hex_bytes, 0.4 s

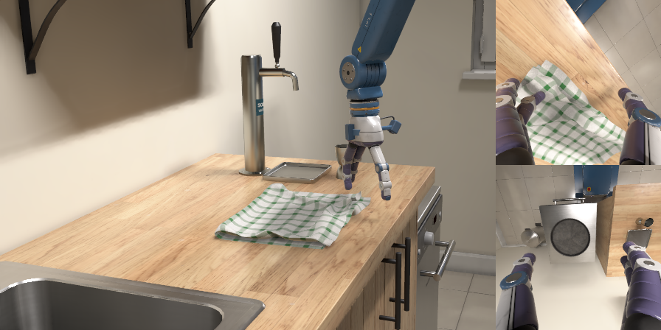R 375 6 1959, 0 100 0, -41 0 -91, 126, tips 0 -75 146, 12 74 147, -12 74 147. L 230 382 1360, 3 100 -7, 35 -8 -93, 126, tips 0 70 146, 12 -89 139, -12 -59 146. Camera 1340, -1 23 97, 100 4 0

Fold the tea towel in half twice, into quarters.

8008008008008008000008008008008008008008008008008427EA89B80080080000A800800800800800800800800800
